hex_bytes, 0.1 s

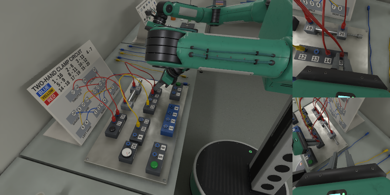R 11 486 1008, -40 80 -44, -74 0 67, 26. L 48 618 813, -56 81 17, 29 0 96, 12. Base. Camera 684, 0 65 76, 100 1 0

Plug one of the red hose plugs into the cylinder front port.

8027FB7FD800800800C3C7F8800809800807806C3C800800800
